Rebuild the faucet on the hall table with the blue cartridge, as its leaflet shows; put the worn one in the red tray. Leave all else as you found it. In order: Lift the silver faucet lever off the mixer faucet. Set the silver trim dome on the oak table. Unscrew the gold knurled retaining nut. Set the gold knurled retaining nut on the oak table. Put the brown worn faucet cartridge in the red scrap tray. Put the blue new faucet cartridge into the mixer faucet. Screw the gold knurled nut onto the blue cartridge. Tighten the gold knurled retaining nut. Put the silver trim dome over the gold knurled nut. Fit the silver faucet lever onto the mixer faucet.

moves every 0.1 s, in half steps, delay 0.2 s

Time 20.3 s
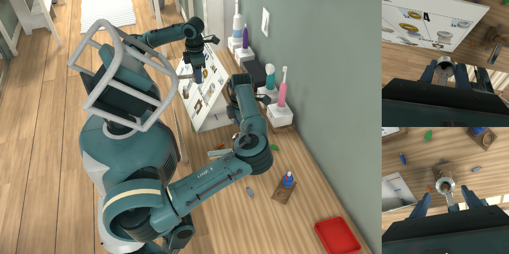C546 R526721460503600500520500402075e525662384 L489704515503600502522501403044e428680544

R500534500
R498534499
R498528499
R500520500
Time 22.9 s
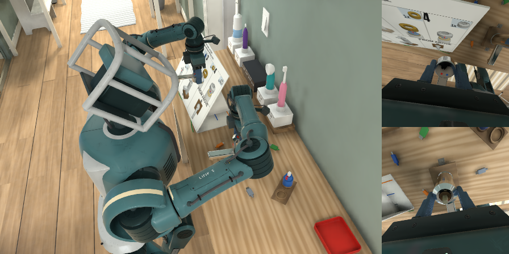C546 R526732460503600500520500402054e526666385 L489704515503600502522501403044e428680544

R500496500
R500496500
R500494500
R500490500
R500488500
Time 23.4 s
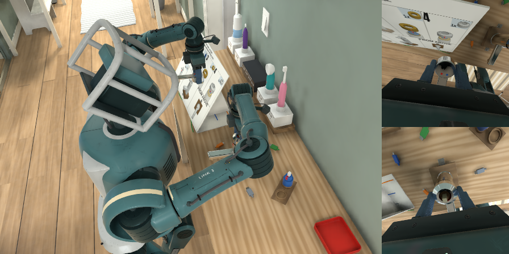C546 R526731460503600500520499402054e526666385 L489704515503600502522501403044e428680544

R500484500
R500482500
R500482500
R500478500
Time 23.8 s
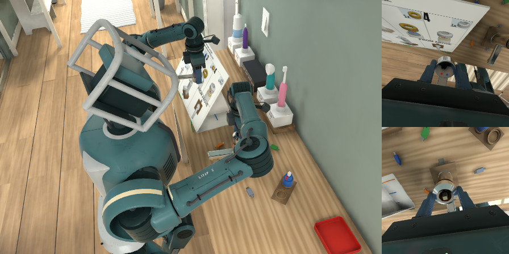C546 R526729460503600500520500402054e526665385 L489704515503600502522501403044e428680544

R498474499
R498468499
R500466500
R500468500
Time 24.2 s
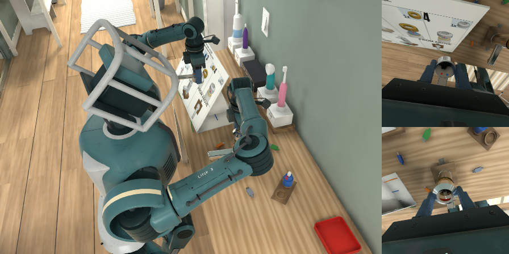C546 R526724460503600500520500402054e525662384 L489704515503600502522501403044e428680544

R500472500
R500482500
hold
hold
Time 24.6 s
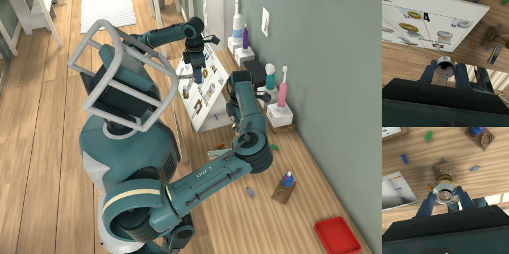C546 R526717460503600500520500402054e525659384 L489704515503600502522501403044e428680544

R500500491
R501500478
R503498466
R502500457
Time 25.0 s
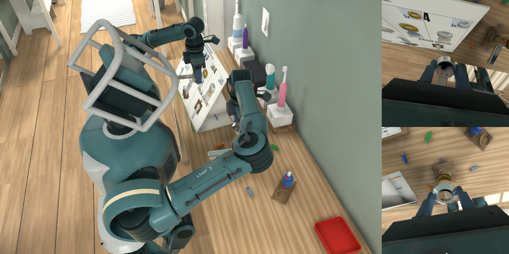C546 R526716459503600500520500402054e525659383 L489704515503600502522501403044e428680544

R503500446
R505502436
R505504432e513490435
R504508431
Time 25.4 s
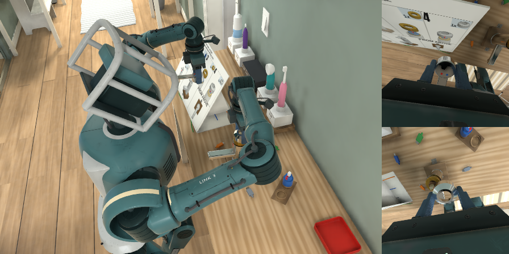C546 R526716451504600500520500402054e528658374 L489704515503600502522501403044e428680544

R503514433
R502520435
R503526437
R503528437
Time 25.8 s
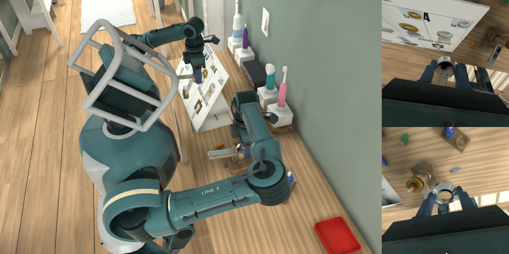C546 R527719434504600501520500402054e530657360 L489704515503600502522501403044e428680544

R502532439
R501534441
R501536441
R503536442e493512448
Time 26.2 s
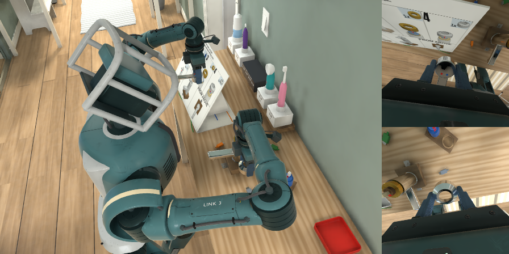C546 R528725421503600500520500402054e531660347 L489704515503600502522501403044e428680544

R503538442e491512447
R502538444
R501542445
R502546448
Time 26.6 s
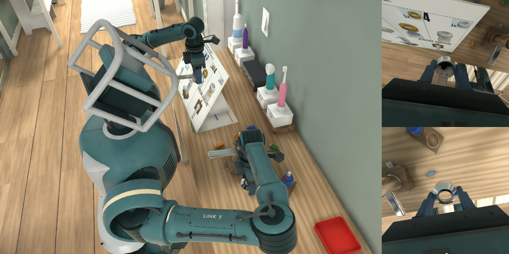C546 R528733408503600500520500402054e530663335 L489704515503600502522501403044e428680544

R502550457
R503556466
R500562476
R501564489
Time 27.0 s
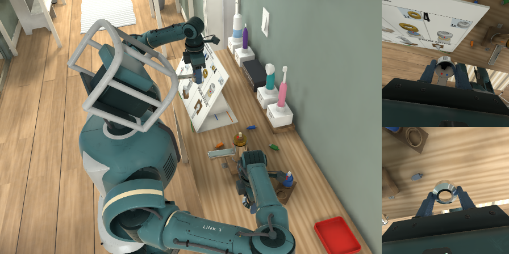C546 R529743398503600500520500402054e528668326 L489704515503600502522501403044e428680544

R502558496
R500550500e506518511
R498536499e504512511
R498524499
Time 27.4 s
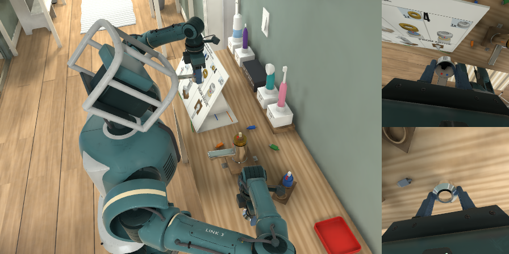C546 R529755396503600500520499402054e528676325 L489704515503600502522501403044e428680544

R500512500
R500504500
hold
hold
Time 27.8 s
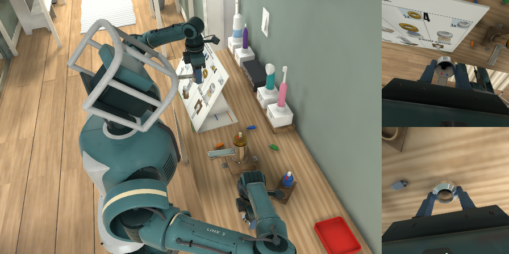C546 R529761396503600500520500402054e529678326 L489704515503600502522501403044e428680544

R500502500
R500504500
R500506500
R500506500
R500506500
